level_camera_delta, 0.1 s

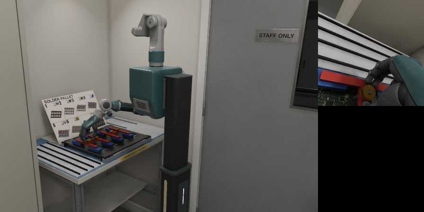R -393 596 1461, -3 100 -1, -82 -3 -57, 31, tips 11 26 123, 24 72 125, 6 72 126, -10 40 66, -21 39 59. Base. Camera 669, 1 26 97, 100 -2 0

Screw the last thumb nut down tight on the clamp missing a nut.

R499498500503444497506t503494501r500500500l500500500 B500500500
